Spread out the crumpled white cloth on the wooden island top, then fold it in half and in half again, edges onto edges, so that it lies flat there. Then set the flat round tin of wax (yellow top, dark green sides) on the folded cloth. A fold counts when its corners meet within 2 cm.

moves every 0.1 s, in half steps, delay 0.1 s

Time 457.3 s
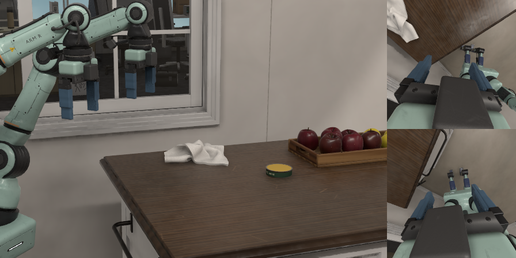C514 R432580621500600501455501410094e369562614 L464583691500600500456500410094e399558703

hold
R500494500e500494498 L500494500
R500480500e499480492 L500480500e500480500
R502462498e500458486 L502462498e500460500
R505442497e503440484 L505444497e500444498
R505430497e505430483 L505430497e502434498
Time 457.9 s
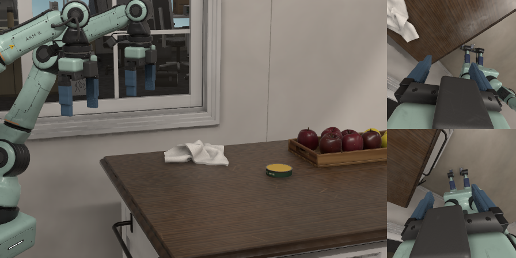C514 R432575621500600500456501410094e369557612 L464578691500600500456500410094e399553703

R504430499500500498500e499422480 L504430499500500498500e498428500
R502436500e494420477 L502434500e496428501
R502444500e490420474 L500442500e491430503
R500448500e489420470 L500450500e491432503
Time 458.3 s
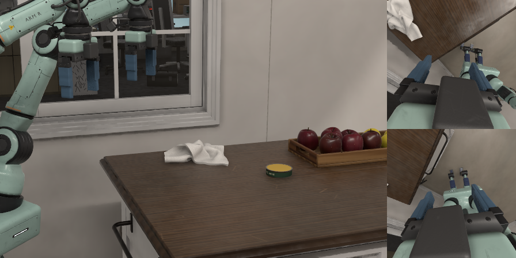C514 R433565621501600500456501410094e369544609 L465568691501600500456500410094e399542703

R500460500500500502500e486420463 L500462500500500502500e487434506
R496478501e486436463 L498480502e487448506
hold
hold
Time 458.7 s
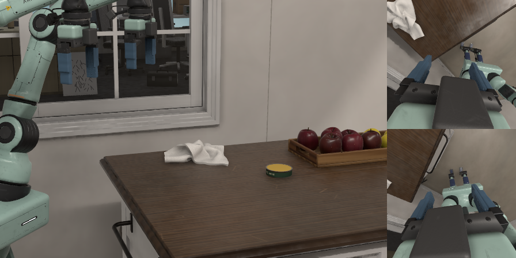C514 R433559621501600500456500410094e367533603 L465562690500600500456500410094e397532704

hold
hold
hold
hold
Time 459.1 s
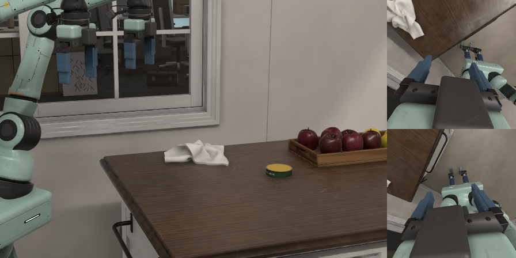C514 R432559622500600500456500410094e367533603 L463562691500600500456500410094e396533704

L517514509500498500500
L526532525500494498491
L548558543499488496500
L566578552497484493493
